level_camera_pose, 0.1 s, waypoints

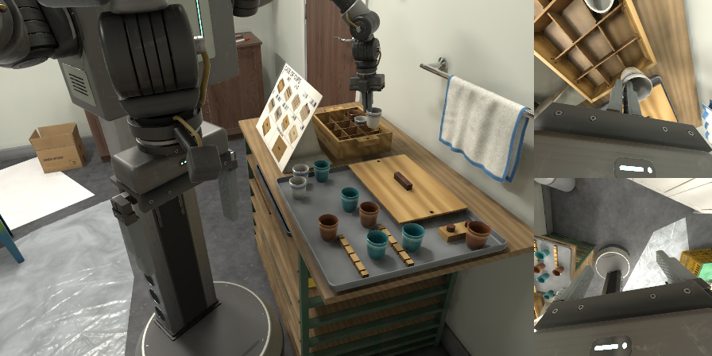R -107 287 347, 0 100 0, -70 0 -72, 110. L 326 550 1311, 9 99 -5, 85 -10 -51, 5. Base. Camera 718, -3 53 85, 100 7 0
R473572337500600500430500428110 L582637578509599495585490449005 B500500500

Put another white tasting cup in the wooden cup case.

L584637589509599495585490448000 B500500499
